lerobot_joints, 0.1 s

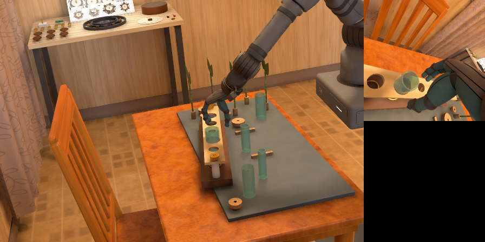R joints -31 37 -14 98 136 -36 -83, 550 89 154, 0 0 -100, 75 -66 0, 54, tips 13 6 105, 17 72 105, 3 73 105. Torso joints 572. Base. Camera 752 1483 845, -6 -90 -43, -99 12 -11
{"j1.pos": -31.3, "j2.pos": 37.1, "j3.pos": -13.8, "j4.pos": 97.8, "j5.pos": 136.0, "j6.pos": -35.8, "j7.pos": -83.2, "grip.pos": 67, "thumb_x.pos": 13.0, "thumb_y.pos": 5.8, "thumb_z.pos": 104.7, "index_x.pos": 17.4, "index_y.pos": 72.3, "index_z.pos": 105.5, "middle_x.pos": 3.3, "middle_y.pos": 72.8, "middle_z.pos": 105.3, "t1.pos": 572.3, "forward.pos": 0.0, "left.pos": 0.0, "turn_left.pos": 0.0}

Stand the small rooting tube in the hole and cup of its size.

{"j1.pos": -34.2, "j2.pos": 29.8, "j3.pos": -17.5, "j4.pos": 111.5, "j5.pos": 127.7, "j6.pos": -27.2, "j7.pos": -79.8, "grip.pos": 58, "thumb_x.pos": 13.0, "thumb_y.pos": 9.5, "thumb_z.pos": 104.7, "index_x.pos": 17.4, "index_y.pos": 68.4, "index_z.pos": 105.5, "middle_x.pos": 3.3, "middle_y.pos": 69.6, "middle_z.pos": 105.3, "t1.pos": 572.3, "forward.pos": 0.2, "left.pos": 0.1, "turn_left.pos": 0.0}
